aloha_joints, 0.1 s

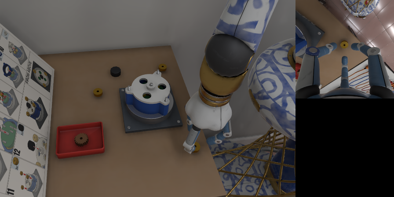R joints -1 32 18 133 -31 20 -56, 375 99 52, 0 -1 -100, -22 98 -1, 41, tips 0 -31 147, 24 14 146, -24 14 147. Torso joints 572. Base. Camera 568 404 565, -14 -64 -75, -99 16 5
[-0.023, 0.558, 0.316, 2.316, -0.539, 0.341, -0.984, 0.29, 0.000, -0.031, 0.147, 0.024, 0.014, 0.146, -0.024, 0.014, 0.147, 0.572, 0.000, 0.000, 0.000]

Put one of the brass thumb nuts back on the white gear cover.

[-0.032, 0.564, 0.303, 2.320, -0.547, 0.323, -0.974, 0.22, 0.000, -0.025, 0.145, 0.018, 0.010, 0.145, -0.018, 0.010, 0.145, 0.572, 0.000, 0.000, 0.000]
